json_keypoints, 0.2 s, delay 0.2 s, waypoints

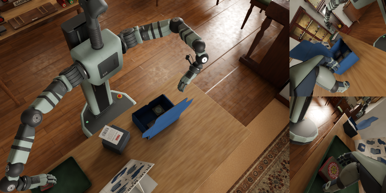R 346 -637 808, 4 -3 -100, 36 93 -2, 73, tips 13 -3 105, 18 82 105, 3 82 105, -11 83 102. L 494 245 919, 0 -9 -100, -2 100 -9, 44, tips 13 -10 104, 18 -68 105, 4 -67 105, -11 -68 102. Base. Camera 873 -478 2017, -37 39 -84, 71 70 1
{"right": {"points": [340.3, -633.2, 927.5, 329.1, -680.7, 808.4, 362.1, -593.9, 806.9], "thumb": [12.6, -3.3, 104.6], "index": [17.8, 82.2, 105.0], "middle": [2.9, 82.1, 105.2], "ring": [-10.7, 82.5, 102.3]}, "left": {"points": [494.1, 255.7, 1038.8, 493.5, 277.4, 916.5, 495.1, 213.3, 922.0], "thumb": [12.8, -10.4, 104.2], "index": [17.6, -67.7, 105.1], "middle": [3.6, -67.2, 105.2], "ring": [-10.7, -68.0, 101.6]}, "base": [0.0, 0.0, 0.000]}

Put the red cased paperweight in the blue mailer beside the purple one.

{"right": {"points": [339.4, -633.1, 919.8, 328.4, -680.7, 800.7, 361.4, -593.7, 799.2], "thumb": [12.7, -4.2, 104.5], "index": [17.8, 83.0, 105.1], "middle": [3.0, 82.3, 105.2], "ring": [-10.7, 82.7, 102.2]}, "left": {"points": [494.0, 256.7, 1038.7, 493.4, 278.3, 916.3, 495.0, 214.4, 921.9], "thumb": [12.9, -10.8, 104.0], "index": [17.7, -67.5, 105.0], "middle": [3.7, -67.1, 105.2], "ring": [-10.6, -68.5, 101.6]}}
